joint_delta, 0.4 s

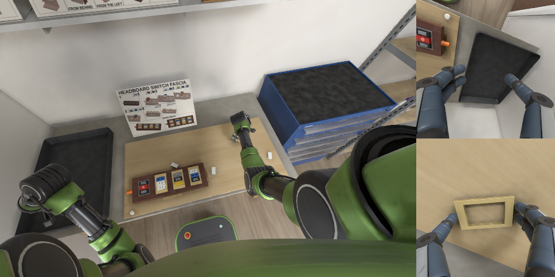R joints 9 17 67 -32 -56 -126, 603 -349 28, 0 0 -100, -62 78 0, 102, tips 0 -60 146, 12 59 147, -12 59 147. L joints 30 -7 139 -44 -101 -122, 334 465 292, 16 19 -97, -26 95 14, 70, tips 0 44 146, 12 -43 146, -12 -43 147. Torso joints 752. Base. Head -14 59. Camera 99 -16 922, 50 -12 -86, -24 -97 0

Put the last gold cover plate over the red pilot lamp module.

R500497517504488492480t500508501i500493501m500493501 L500500500500500500499t500500500i500500500m500500500 B500500500 E501500
